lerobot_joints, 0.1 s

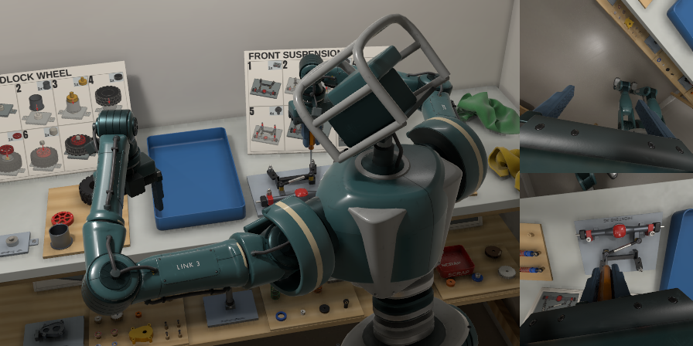R joints 83 46 -73 97 -94 102 70, 484 -226 159, 0 0 -100, 34 94 0, 20. L joints 128 78 -96 113 111 -115 39, 339 372 308, 0 0 -100, 0 -100 0, 110. Torso joints 406. Base. Camera -733 849 1213, 65 -49 -58, -61 -79 -3
{"right_j1.pos": 82.6, "right_j2.pos": 45.6, "right_j3.pos": -73.2, "right_j4.pos": 96.5, "right_j5.pos": -94.0, "right_j6.pos": 102.1, "right_j7.pos": 69.6, "right_grip.pos": 18, "left_j1.pos": 127.9, "left_j2.pos": 77.6, "left_j3.pos": -95.9, "left_j4.pos": 112.6, "left_j5.pos": 110.8, "left_j6.pos": -115.1, "left_j7.pos": 39.4, "left_grip.pos": 100, "t1.pos": 405.7, "forward.pos": 0.0, "left.pos": 0.0, "turn_left.pos": 0.0}

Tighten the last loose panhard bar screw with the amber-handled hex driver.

{"right_j1.pos": 82.8, "right_j2.pos": 45.7, "right_j3.pos": -73.5, "right_j4.pos": 96.6, "right_j5.pos": -93.9, "right_j6.pos": 101.9, "right_j7.pos": 41.1, "right_grip.pos": 14, "left_j1.pos": 127.9, "left_j2.pos": 77.6, "left_j3.pos": -96.0, "left_j4.pos": 112.6, "left_j5.pos": 110.7, "left_j6.pos": -115.1, "left_j7.pos": 39.3, "left_grip.pos": 100, "t1.pos": 405.7, "forward.pos": -0.1, "left.pos": -0.1, "turn_left.pos": 0.0}
